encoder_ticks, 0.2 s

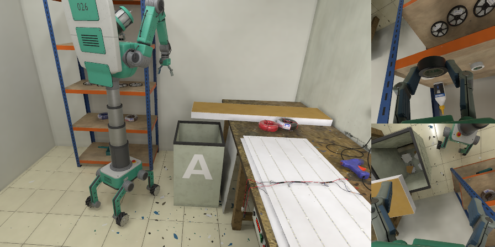R joints 163 5 8 136 -14 -29 18, 338 -258 1187, 0 0 -100, -1 100 0, 116. L joints 163 40 70 128 -65 -88 94, 344 221 1450, 55 17 -82, -30 95 0, 48. Torso joints 495. Base. Camera -1149 -1351 1558, 79 47 -40, 52 -85 2
3906,2104,2139,3596,1886,1722,2256,116,3898,2506,2846,3505,1312,1046,3120,48,495,0,0,2048

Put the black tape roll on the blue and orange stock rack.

3906,2099,2146,3594,1890,1721,2261,116,3898,2516,2844,3509,1309,1045,3116,38,495,0,-1,2048
